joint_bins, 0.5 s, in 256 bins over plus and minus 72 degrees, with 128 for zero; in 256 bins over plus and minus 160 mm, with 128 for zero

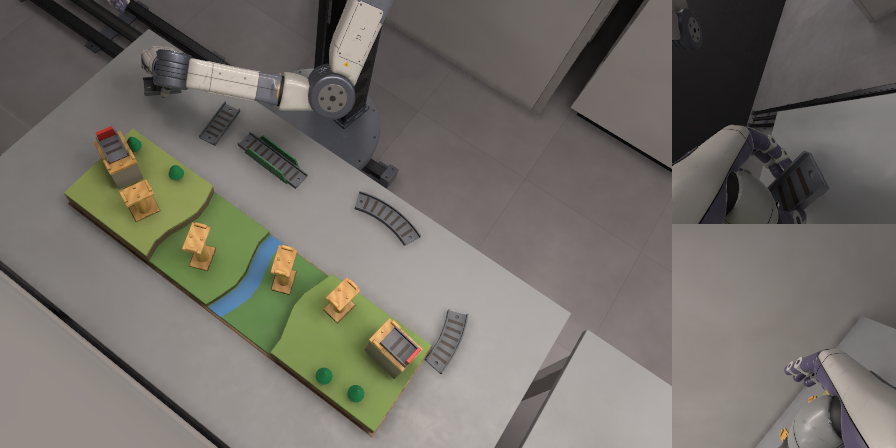R joints 40 40 -49 141 9 -61 148, 483 -15 1172, 37 93 -4, 91 -37 -21, 96, tips 15 -12 123, 21 106 124, 4 106 125, -13 107 122, -28 104 102. L joints 38 13 -51 85 73 -76 -84, 476 -63 836, 22 -22 -95, 57 82 -5, 39, tips 15 -19 124, 23 -73 125, 7 -73 125, -9 -40 58, -21 -40 53. Torso joints 737. Base. Camera 889 782 2033, -34 -24 -91, -70 71 8

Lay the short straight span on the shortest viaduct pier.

128 128 128 128 128 128 128 255 128 128 128 128 128 128 128 128 128 128 128 128 128 128 128 125 137 141 144 119 138 159 64 128 130 128 128 126 128 128 127 128 127 127 128 128 127 127 128 128 128 128
